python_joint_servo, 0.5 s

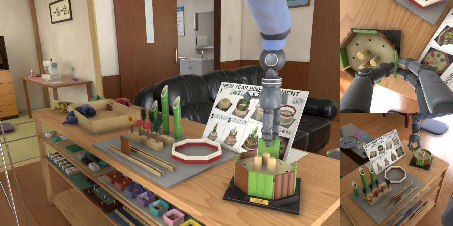R joints 77 51 -103 72 -66 -2 91, 817 -543 142, 0 -1 -100, 94 35 0, 2, tips 0 -13 176, 15 11 178, -15 11 178. Torso joints 932. Camera -20 -967 476, 66 71 -25, 73 -69 -4
arm.servo_j([1.343, 0.884, -1.798, 1.250, -1.145, -0.027, 1.596])
arm.gripper.move(0.002)
arm.move_thumb(0.000, -0.013, 0.176)
arm.move_index(0.015, 0.011, 0.178)
arm.move_middle(-0.015, 0.011, 0.178)
torso.move(0.932)

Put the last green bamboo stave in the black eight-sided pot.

arm.servo_j([1.317, 0.849, -1.822, 1.196, -1.125, -0.017, 1.585])
arm.gripper.move(0.000)
arm.move_thumb(0.000, 0.001, 0.170)
arm.move_index(0.015, 0.000, 0.173)
arm.move_middle(-0.015, -0.002, 0.172)
